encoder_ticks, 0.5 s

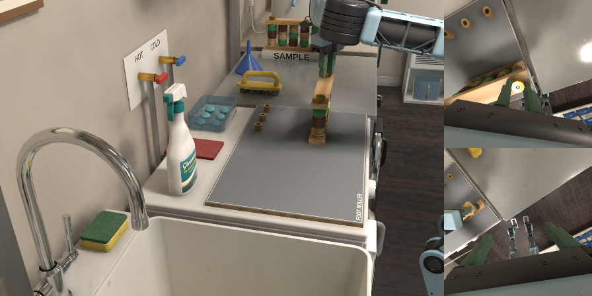R joints 132 20 -77 97 -69 106 -99, 428 -56 1173, 0 0 -100, 0 -100 0, 110. L joints 127 35 -101 103 100 -85 -129, 488 151 1004, 1 0 -100, -26 -97 0, 24. Torso joints 437. Base. Camera -92 1441 1509, 53 -69 -48, -80 -59 -3
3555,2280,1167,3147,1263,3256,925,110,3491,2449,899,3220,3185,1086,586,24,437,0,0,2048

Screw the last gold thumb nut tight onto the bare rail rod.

3554,2279,1166,3146,1263,3256,925,110,3476,2452,914,3219,3177,1078,152,18,438,0,0,2048
